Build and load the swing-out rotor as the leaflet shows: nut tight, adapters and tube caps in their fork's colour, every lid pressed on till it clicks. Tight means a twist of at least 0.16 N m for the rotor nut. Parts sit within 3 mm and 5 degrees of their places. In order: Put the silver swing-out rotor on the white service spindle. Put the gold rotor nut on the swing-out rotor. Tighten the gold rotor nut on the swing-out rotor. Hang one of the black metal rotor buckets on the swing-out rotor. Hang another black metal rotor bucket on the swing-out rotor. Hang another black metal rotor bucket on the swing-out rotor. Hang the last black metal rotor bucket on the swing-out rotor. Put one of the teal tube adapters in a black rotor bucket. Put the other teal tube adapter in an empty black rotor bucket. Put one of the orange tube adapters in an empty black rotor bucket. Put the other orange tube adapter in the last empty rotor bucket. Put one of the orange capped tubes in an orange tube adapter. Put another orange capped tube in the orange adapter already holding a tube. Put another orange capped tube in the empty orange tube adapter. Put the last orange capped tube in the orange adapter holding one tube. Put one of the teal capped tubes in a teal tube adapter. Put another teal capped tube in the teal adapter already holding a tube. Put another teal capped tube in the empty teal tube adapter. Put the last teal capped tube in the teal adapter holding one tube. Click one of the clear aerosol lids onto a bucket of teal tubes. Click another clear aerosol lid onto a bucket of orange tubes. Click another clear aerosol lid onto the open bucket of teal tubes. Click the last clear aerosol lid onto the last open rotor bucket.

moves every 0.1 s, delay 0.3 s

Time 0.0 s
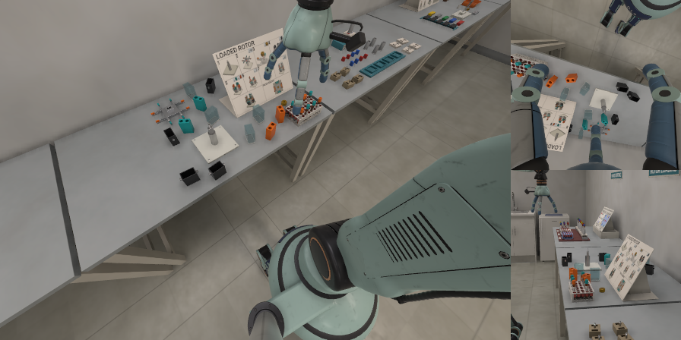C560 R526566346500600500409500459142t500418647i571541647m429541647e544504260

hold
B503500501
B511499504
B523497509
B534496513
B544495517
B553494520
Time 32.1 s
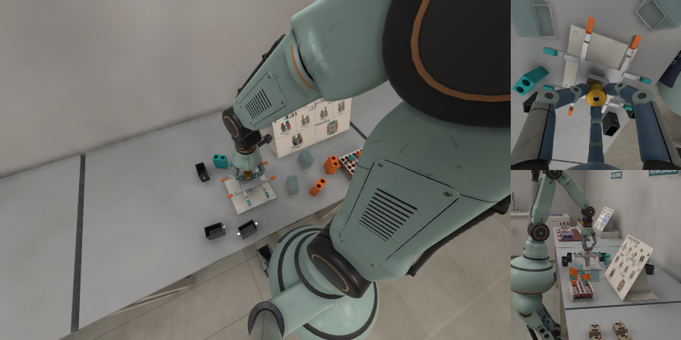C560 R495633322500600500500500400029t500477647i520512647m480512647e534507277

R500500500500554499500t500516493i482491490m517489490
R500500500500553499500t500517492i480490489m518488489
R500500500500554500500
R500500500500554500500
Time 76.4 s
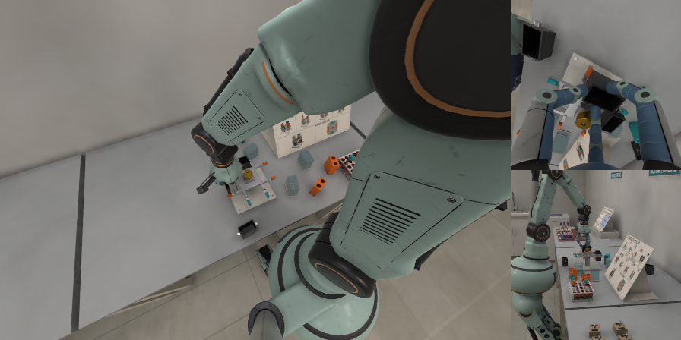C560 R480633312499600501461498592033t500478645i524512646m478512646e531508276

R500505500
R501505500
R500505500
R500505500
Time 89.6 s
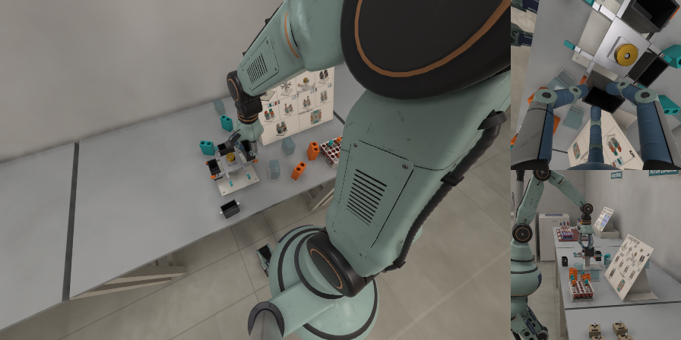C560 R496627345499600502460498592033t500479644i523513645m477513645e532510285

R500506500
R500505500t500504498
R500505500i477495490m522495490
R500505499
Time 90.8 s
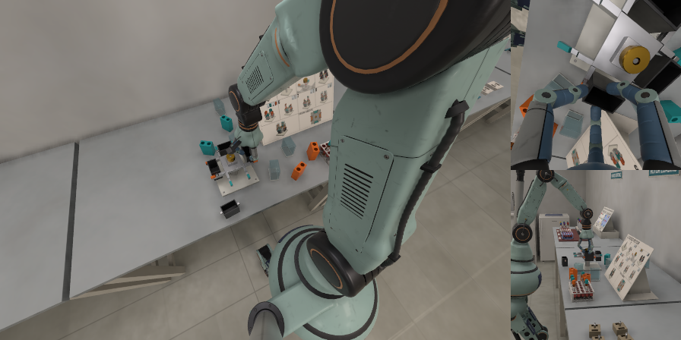C560 R496635344499600502460498592034t500478644i523513645m477513645e529512289

R500505500m522496491
R500505500
R500506500
R500505500
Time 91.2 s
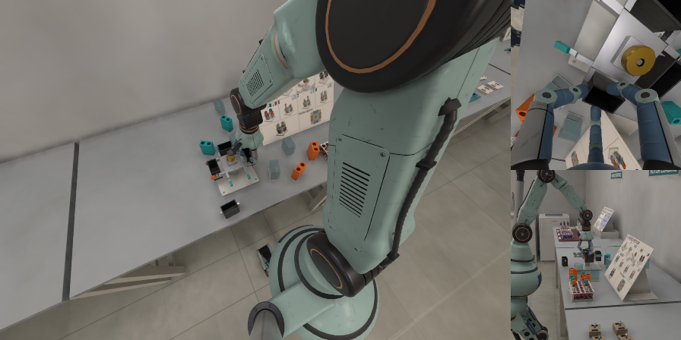C560 R496637344498600503460497592034t500478645i523513645m477513645e529513290

R500503500i478495490
hold
Rt500503499
R500500500i478496491
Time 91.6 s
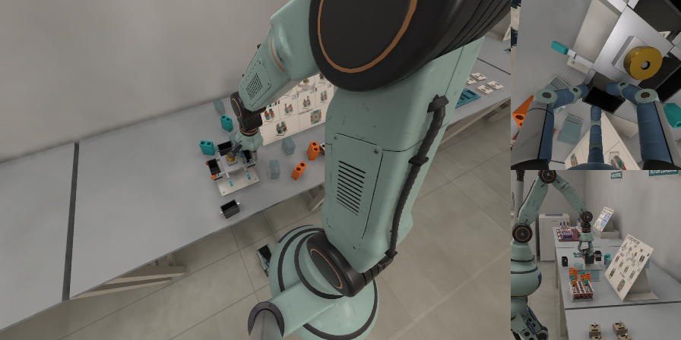C560 R496639345498600503460497592033t500479644i523513645m477513645e528513292

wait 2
Ri478496490
Rm522496491
hold
Rt500501499i489497496m511497496
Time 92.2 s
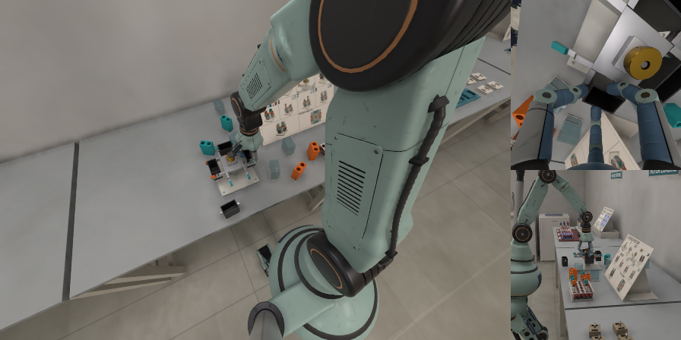C560 R496639344498600503460497592034t500479644i523513645m477513645e528513291

R500499500t500499500i499500500m501500500
R500498500t500498500i502501500m498501500
R500498500t500496500i503502500m497502500
R500496500t500491501i506504500m494504500
R500495500t500490502i506504501m493504501
R499490500t500492502i504503501m496502501
R499482500
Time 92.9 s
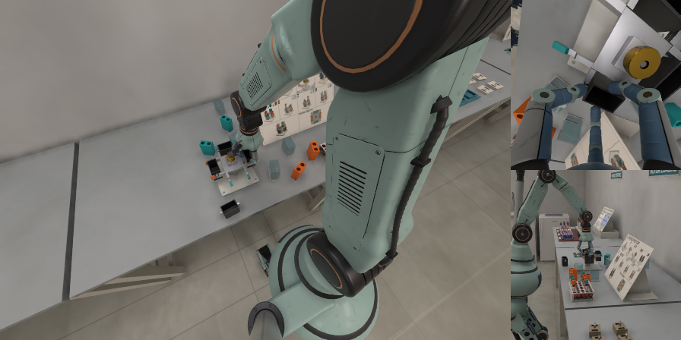C560 R496638344498600503460497592043t500473645i527515646m473515646e528513291

R499474495500494500500t500498500
R497469486500482499500
R493472476500472499500t500499500
R490482468499466499500
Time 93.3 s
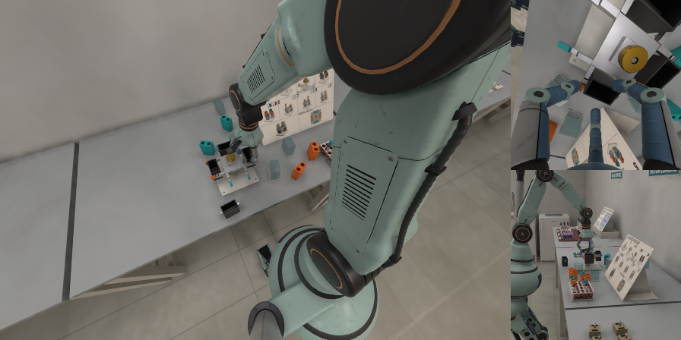C560 R496632344498600503459496591054t500466647i531518647m469517647e530511288

R488493462499463499500
R486501457499462499500
R484508454499462499500
R483514453499461499500
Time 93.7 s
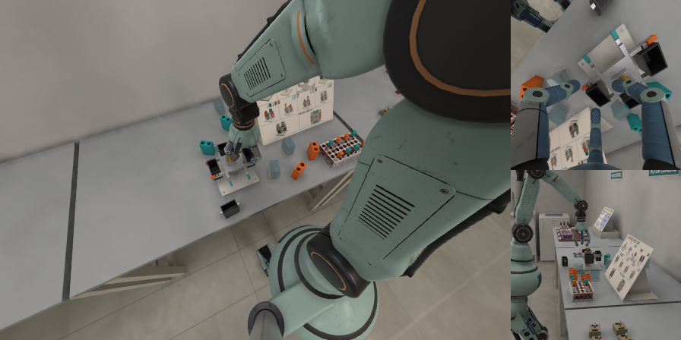C560 R492622333499600502424497565055t500465646i531518647m469517647e535507277

R484520457499461499500
R486526462499462499500
R489530470499465500500
R492530479498470500500
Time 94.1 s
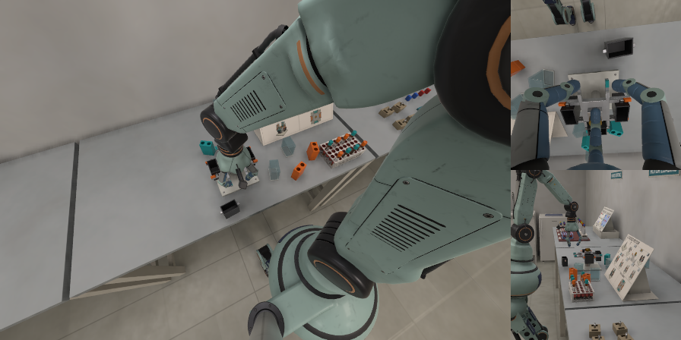C560 R485628311500600502400500505055t500465646i531518647m469517647e536506272

R494526486498477500500
R496520490499483500500
R498513493500490501500
R499505497500496501500
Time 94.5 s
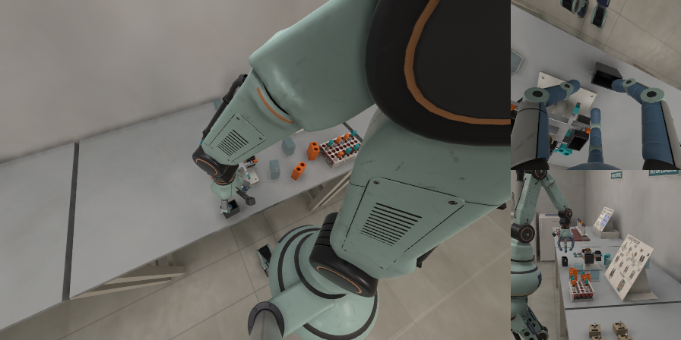C560 R481640301501600500408501460055t500465646i531518647m469517647e527508276

hold
hold
hold
hold
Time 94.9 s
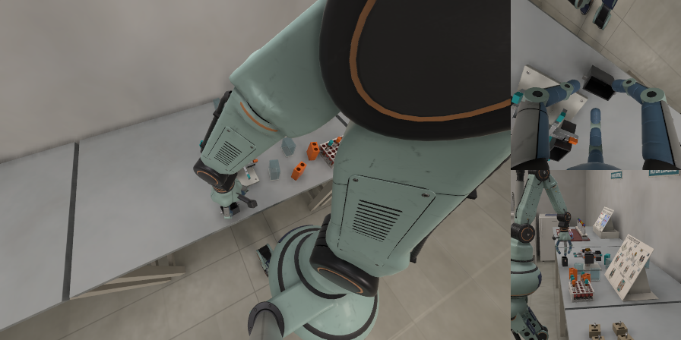C560 R480643299500600500413500451055t500465646i531518647m469517647e525509277

R501506501
R502513502
R501517502
R500516500
R500513499
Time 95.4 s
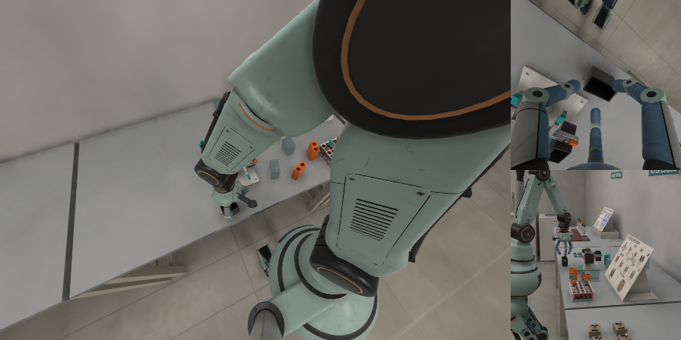C560 R480646299500600500413500451055t500465646i531518647m469517647e523510279

R500507500
R500503500
R500501500
hold
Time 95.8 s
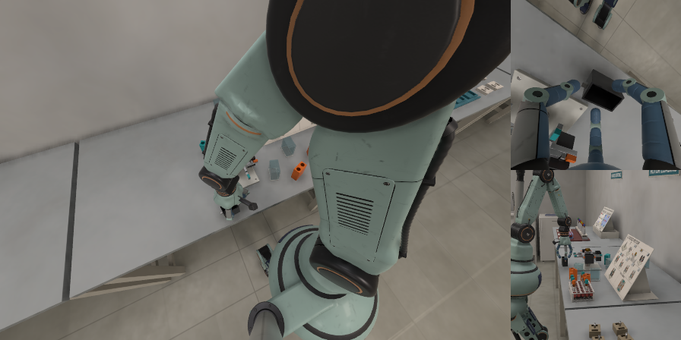C560 R480652299500600500413500451055t500465646i531518647m469517647e518513281

hold
Rt500506500i495497500m506497500
Rt500512500i490494500m511494500
Rt500512500i490494500m511494500
Rt500502500i498499500m502499500
Rt500501498i494497497m506498497
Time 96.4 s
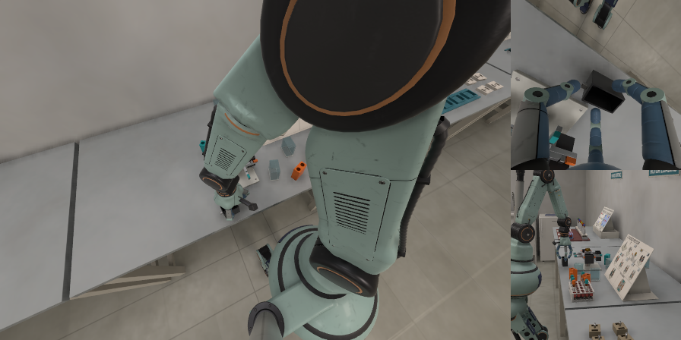C560 R480652299500600500413500451049t500468646i529517647m472516647e518513281

Rt500507496i486493493m513493493
Rt500514494i479489490m521489490
Rt500512495
R500498500i481491491
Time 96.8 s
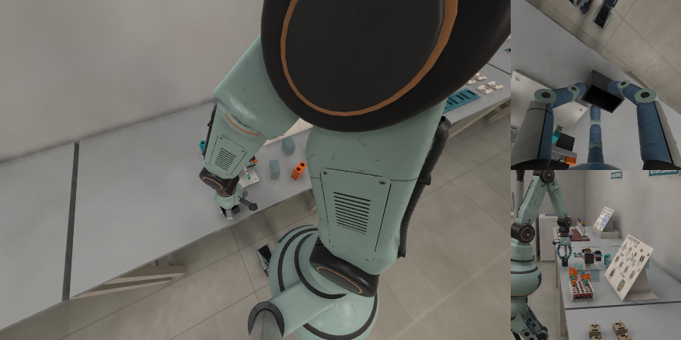C560 R480652299500600500413500451037t500475646i524513647m476513647e518513281

R500489500m520492491
R500478500
R502466502
R504457504
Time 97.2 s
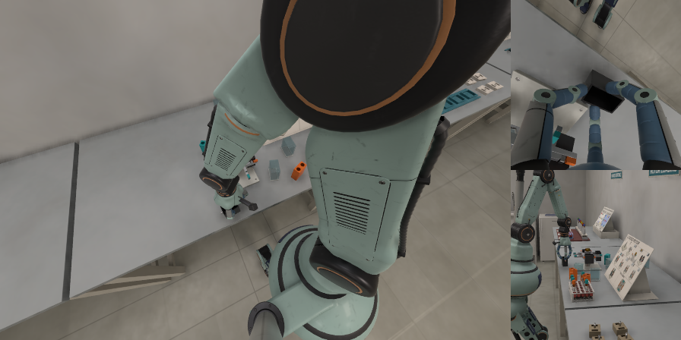C560 R480651299500600500413500451033t500477645i523512646m477511646e519512280

R509453511499501500500
R512453520499503500500
R514463532499504500500
R513474542499503501500i480493491
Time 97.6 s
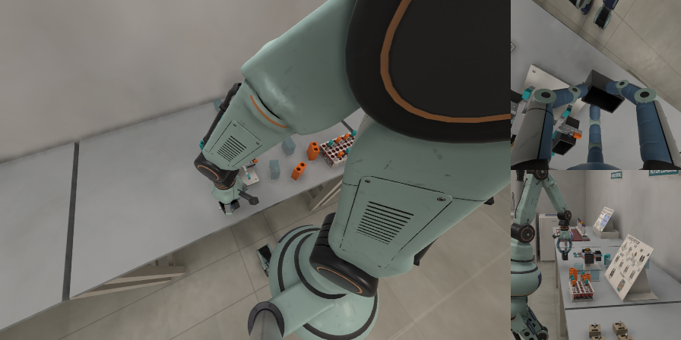C560 R481638300500600500413500451033t500478644i524511646m477511646e530508274

R509488543500503501500
R505501537500504500500
R503509527500503500500
R501512516501502500500
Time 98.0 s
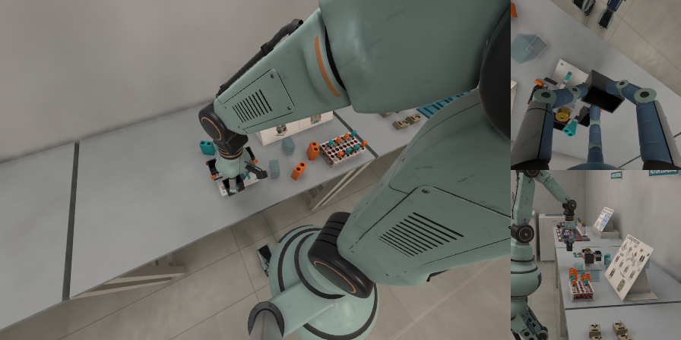C560 R487621313498600499411498455033t500478644i524511646m477511646e540505269

R500508507
Rm520493490
R500499500500500500500
hold
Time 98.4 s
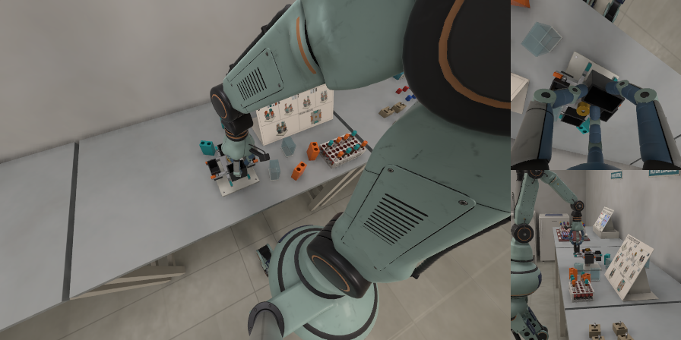C560 R489624325498600499409497459033t500478644i523512646m477511646e535507275

R500500500
hold
Ri479494491
hold
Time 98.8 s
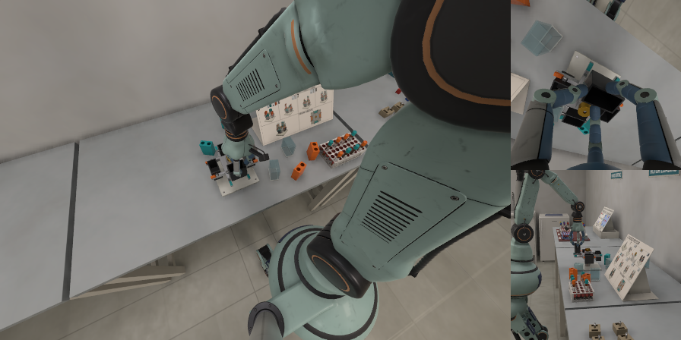C560 R488624326498600499409497459033t500478644i523512646m477511646e535507276

hold
R500500500500501500500
R499501499500502500500t500509497m521493491
R499503499
R500505500
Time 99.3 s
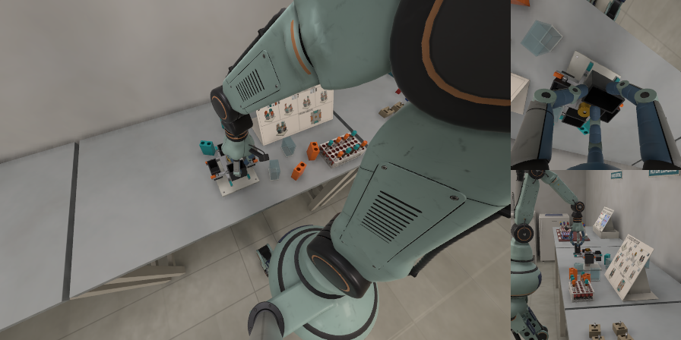C560 R488624325498600499409497459033t500478644i523513646m477512646e535507276

R501505500
R500505500m522494490
R500505500
R500505500
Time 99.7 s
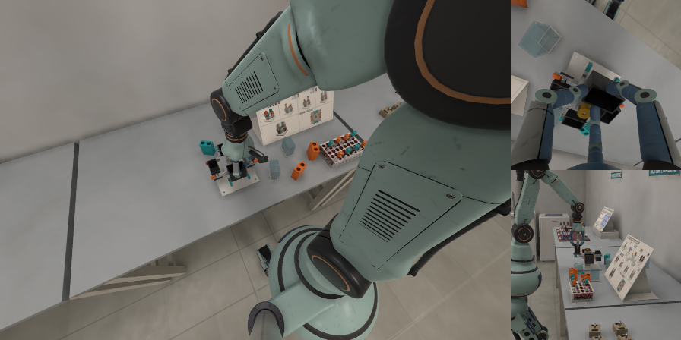C560 R488626325498600499408497461033t500478645i523513646m477512646e534507276

R500506500
R500507500
R499508500i479495491m521495491
R499508499
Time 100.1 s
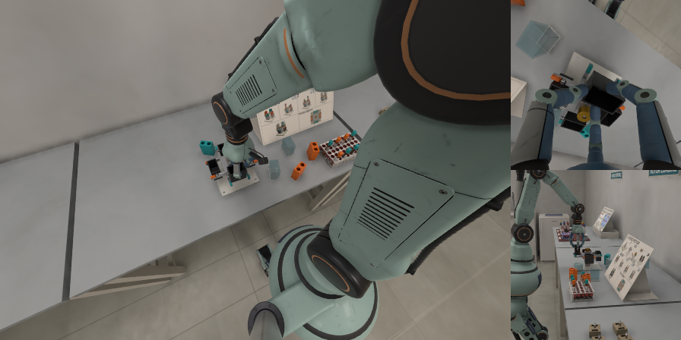C560 R488628325497600499408497461033t500478645i523512646m477512645e533508278

R499498499
hold
R500499500500500500500m521495492
Rt500508496i478495491
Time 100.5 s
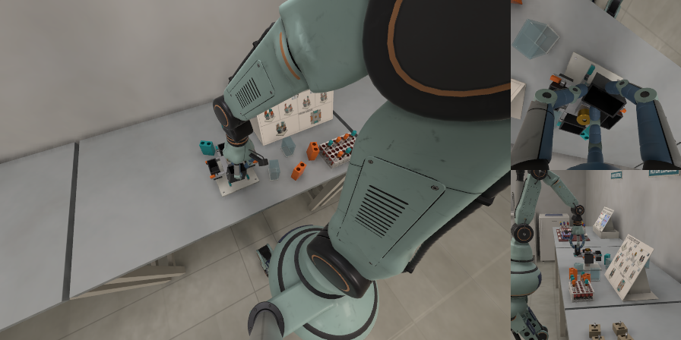C560 R488630325497600499408497461033t500478645i523511645m477511645e533508278

hold
Rm522494491
R500495499i478495491
R500487499
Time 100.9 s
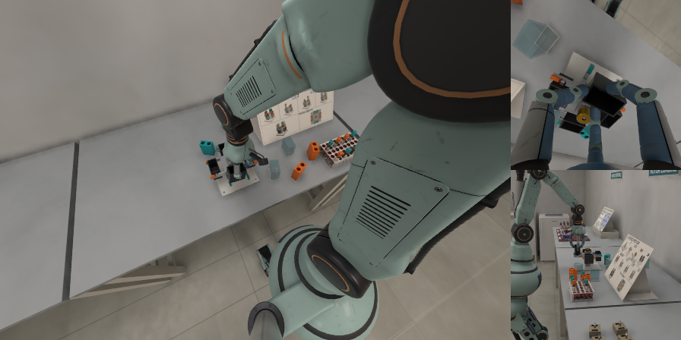C560 R488629325497600499408497461033t500479645i523512645m477512645e533508278

R500486500
R500492500t500507497
hold
hold
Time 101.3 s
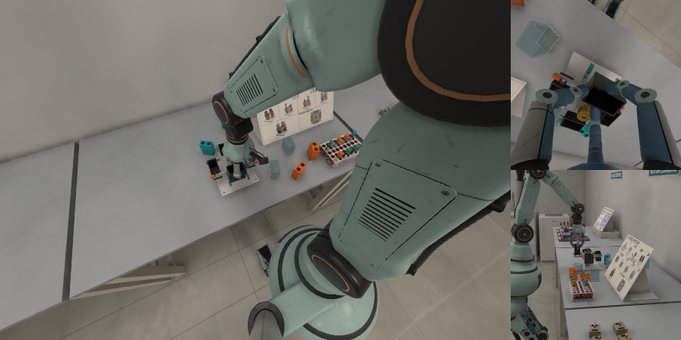C560 R488626325497600499408497461033t500479644i523513645m477512646e535507276

Ri478494490m523495490
R500500500
Rt500506497i478495491
Rm522495491
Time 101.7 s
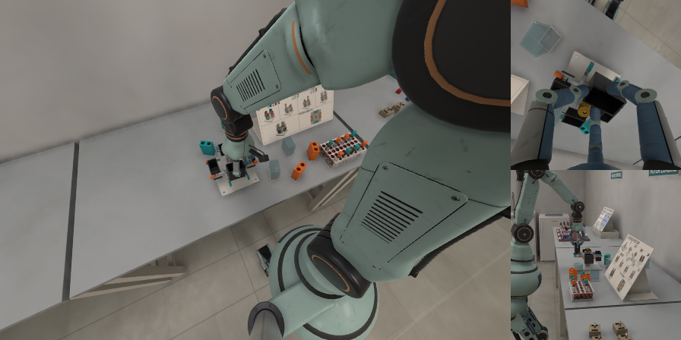C560 R488624325497600499408497461033t500479644i523513645m477512646e535507275

hold
hold
R500499499502502495500
R500498499504503491500
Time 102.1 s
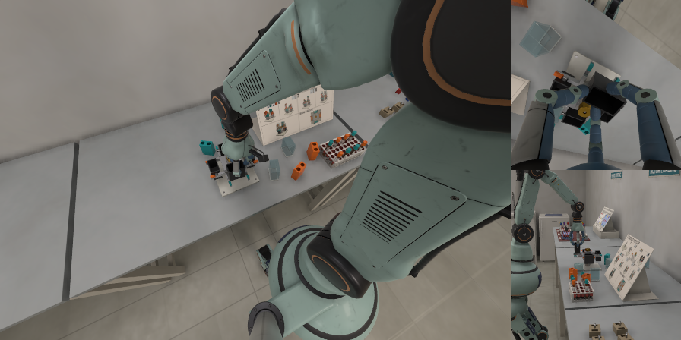C560 R488625325497600499408497461033t500479644i523513645m477512646e535507276

Ri477495490
R500500500501500498500m523495490
hold
Ri478496491m522495491
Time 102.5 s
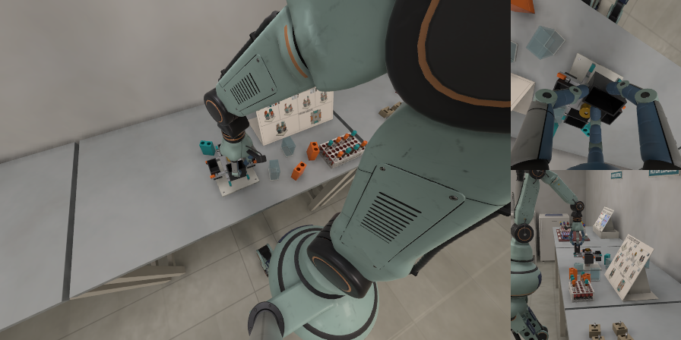C560 R488624325505600502407505463033t500479644i523513645m477512646e534507276

Rt500505498
hold
R500499500m522496491
hold
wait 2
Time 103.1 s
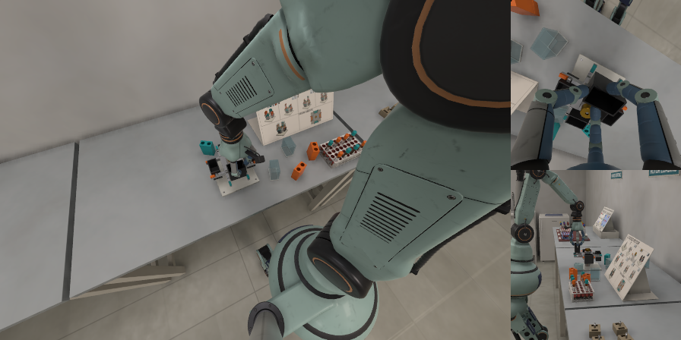C560 R488624325506600502407506463033t500479644i523513646m477512646e534507276

R500501500
R499502500m523496491
R499503500
R500504500
R501505500
R500505500
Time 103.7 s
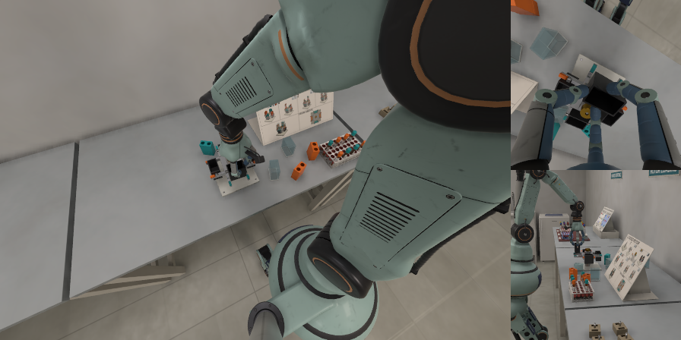C560 R488625325506600502407506463033t500479644i523513646m477513646e533508276

R500505500t500504498
R500505500
R500505500
R500505500m523496490
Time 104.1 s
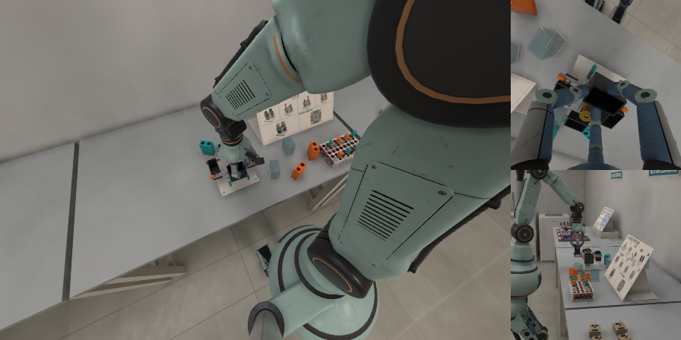C560 R488627325506600502407506463033t500479644i523513646m477513646e532508278

R500506500
R500506500
R500505500
R500504500i477497491
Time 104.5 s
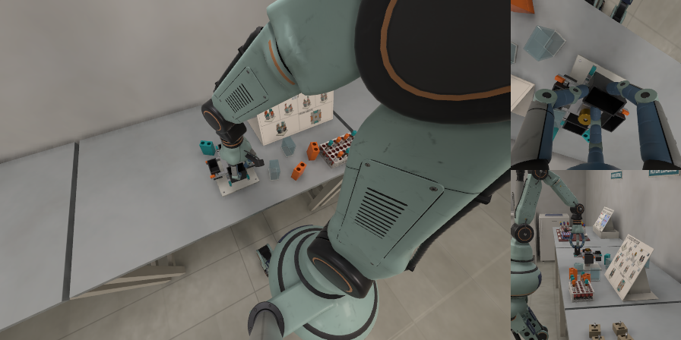C560 R488630325506600502407506463033t500479644i523513646m477513646e531509279

R500505500
R500505500
R500505500
R500505500
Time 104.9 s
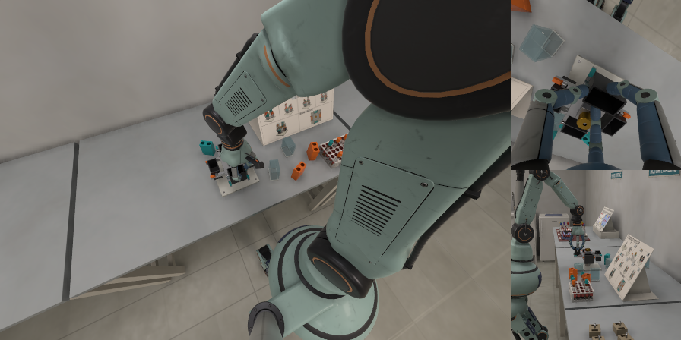C560 R488632325506600502407506463033t500479644i523513646m477513646e529509280

R500506500m523497490
R500505500i477496490
R500505500t500503499
R501505499
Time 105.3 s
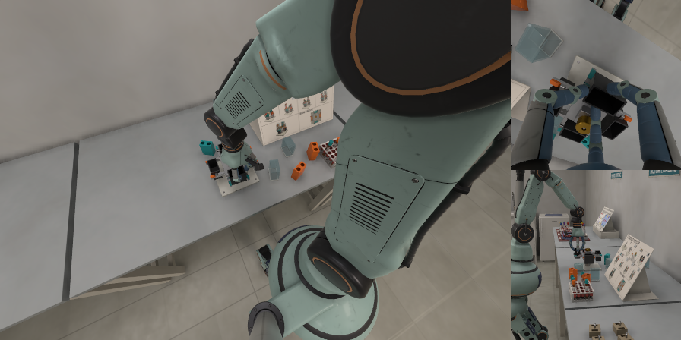C560 R488635325506600502407506463033t500479644i523514646m477513646e528510282

R501505500
R500505500
R499505500
R500505500
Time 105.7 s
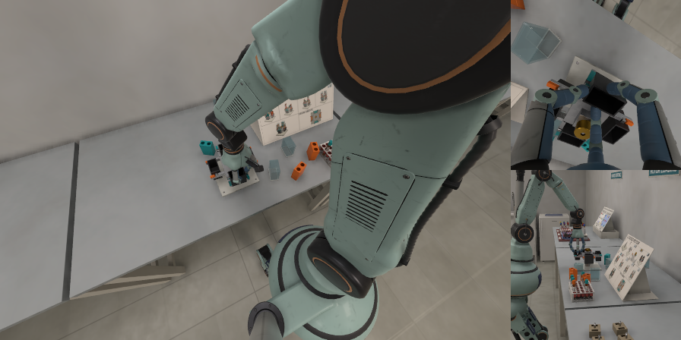C560 R489637325506600502407506463033t500479644i523513646m477513646e527510283

R500505500
R500504500
hold
R500500500
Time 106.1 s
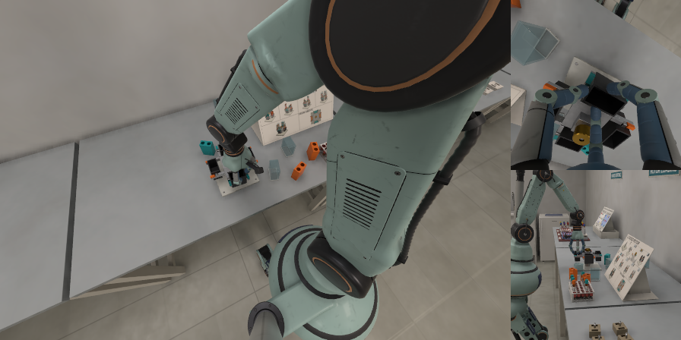C560 R488639325506600502407506463033t500479644i523513646m477513646e526511284

hold
hold
hold
hold
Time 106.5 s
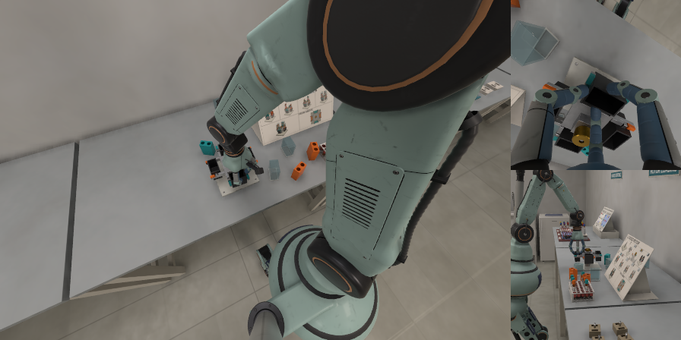C560 R488640325506600502407506463033t500479644i523513645m477513645e526511284

hold
Ri479494491m522495491
R500500500t500501500i489498497m511498497
R500499500t500499500i500500501m500500501
R500498500t500498500i502501500m498501500
R500497500t500496500i503502500m497502500
R500496500i502502499m498502499
R500494500
R499485501t500496501m500501500
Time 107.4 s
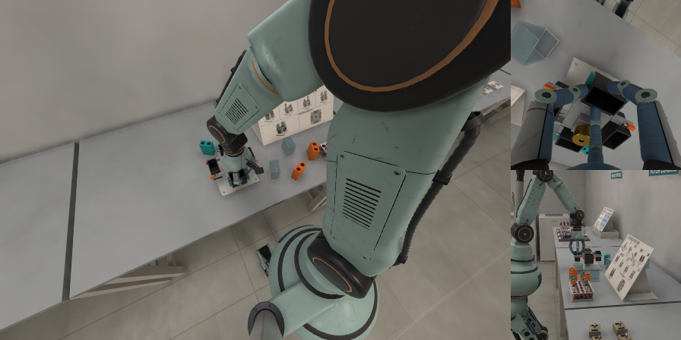C560 R488639325506600502407506463037t500478644i525514646m475514646e526511284

R496475503500501501500t500495502i501501501m499501501
R488469512500506502500t500495502
R478471523501511503500t500496501
R467482535500513503500
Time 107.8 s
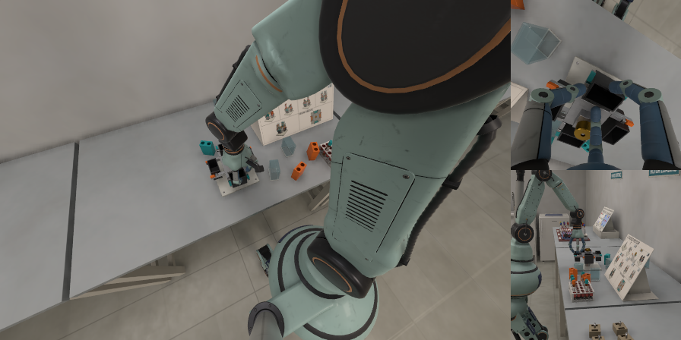C560 R488634326505600502407506463043t500473645i527515646m473515646e529509280

R461495543499512501500
R459504547499512500500
R459508548500512500500
R460512546500513501500
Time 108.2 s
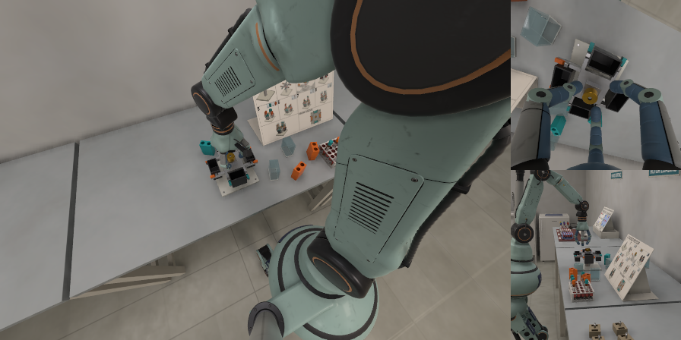C560 R477624337502600502402502478048t500468647i528516647m472516647e523513287

R462516543500514502500
R468524535500515502500
R475531525500514502500
R485529514501510502500
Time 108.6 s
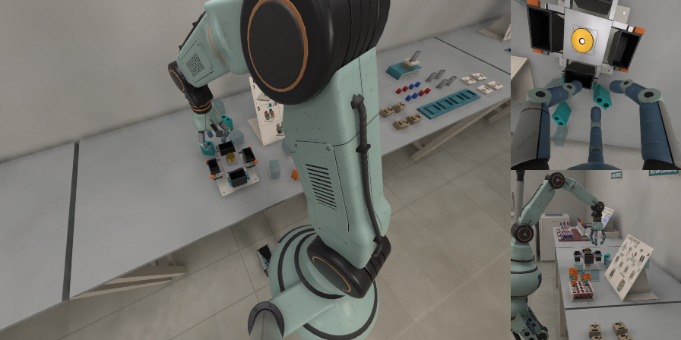C560 R459627358503600500400503498048t500468647i528516647m472516647e509526303

R493521506501506502500
R498511502
hold
hold
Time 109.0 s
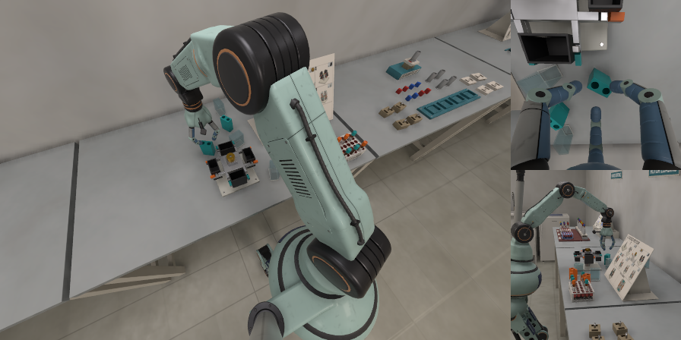C560 R451638367501600499401501514048t500468647i528516647m472516647e503536310

hold
hold
R501507501500498500500
R501514503501497500500
